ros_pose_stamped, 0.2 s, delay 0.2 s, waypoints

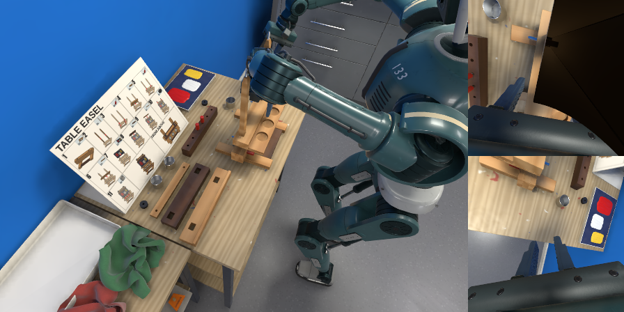R 506 -266 174, 28 32 -90, 81 42 41, 28. L 456 -26 143, 0 0 -100, -100 -1 0, 72. Base. Camera 248 690 921, 21 -53 -82, -92 -39 1
right_pose: {position: {x: 0.5056, y: -0.2661, z: 0.1737}, orientation: {x: 0.494, y: 0.841, z: 0.216, w: 0.042}}
right_gripper: {position: 0.0278}
left_pose: {position: {x: 0.4556, y: -0.0261, z: 0.1433}, orientation: {x: 0.710, y: -0.704, z: 0.000, w: 0.001}}
left_gripper: {position: 0.0718}
base: {forward: 0.0000, left: 0.0000, turn_left: 0.000}

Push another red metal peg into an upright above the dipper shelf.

right_pose: {position: {x: 0.5253, y: -0.2359, z: 0.1737}, orientation: {x: 0.547, y: 0.803, z: 0.236, w: -0.004}}
left_pose: {position: {x: 0.4018, y: -0.0274, z: 0.1733}, orientation: {x: 0.709, y: -0.705, z: 0.000, w: -0.003}}
left_gripper: {position: 0.0668}
base: {forward: 0.0001, left: 0.0001, turn_left: 0.000}
